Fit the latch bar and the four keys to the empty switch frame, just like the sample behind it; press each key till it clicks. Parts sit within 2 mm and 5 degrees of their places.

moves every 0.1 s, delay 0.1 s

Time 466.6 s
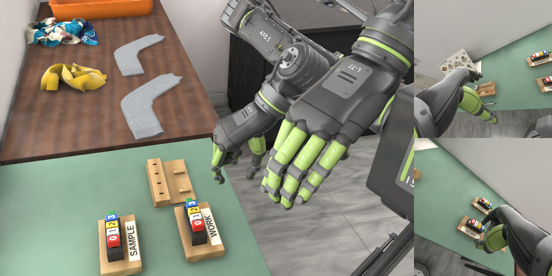C537 R516620387500600500403500477024t515519624i515574625m506543574r490540566l479539559e524575467 L532578340501600500583499555096t515512623i521394624m504394625r487393622l472396602e599557299

hold
hold
hold
hold
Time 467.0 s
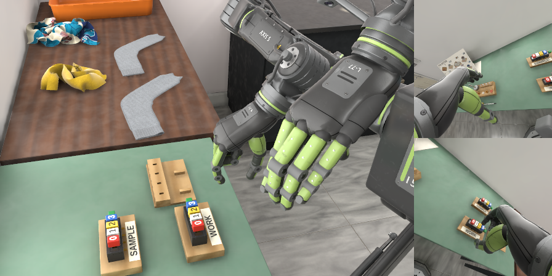C537 R516620386500600500403500477024t515520624i515574625m506543574r490540566l479539560e524574467 L532578340501600500583499555096t515512623i521394624m504394625r487393622l472396602e599557299

hold
hold
R501499500
hold
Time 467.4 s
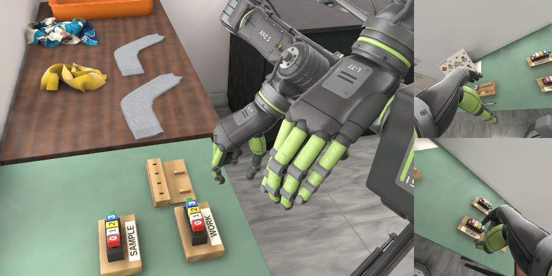C537 R516620386500600500403500477024t515520624i515574625m506543574r490540566l479539560e524574467 L532578340501600500583499555096t515512623i521394624m504394625r487393622l472396602e599557299

done
